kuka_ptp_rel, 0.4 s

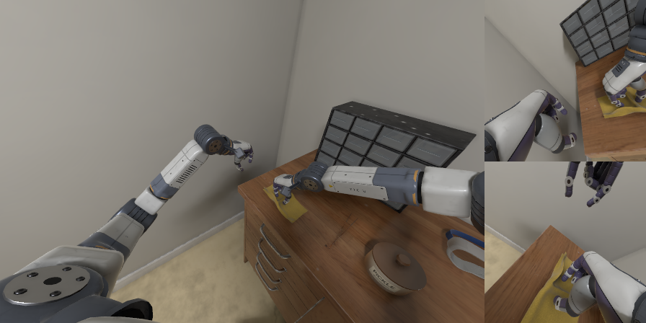R joints 98 13 -122 83 -92 25 -157, 597 51 925, 1 1 -100, 60 80 1, 20, tips 15 17 124, 15 62 126, 7 43 74, -10 40 66, -21 39 60. L joints 40 37 -23 109 46 -78 16, 607 208 1045, 18 -12 -98, -93 31 -21, 24, tips 15 -20 125, 15 -74 125, 6 -43 74, -10 -40 66, -21 -39 59. Torso joints 731. Base. Camera 128 32 1456, 73 29 -61, 37 -93 0

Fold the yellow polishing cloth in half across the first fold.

R: PTP_REL {A1 0.03, A2 0.04, A3 -0.02, A4 0.06, A5 -0.04, A6 -0.02, A7 0.05}
R: GRIP(11.5)
R: SET_thumb({thumb_x 0.1, thumb_y 7.0, thumb_z -1.0})
R: SET_index({index_x 2.3, index_y -6.0, index_z -2.4})
L: GRIP(24.6)
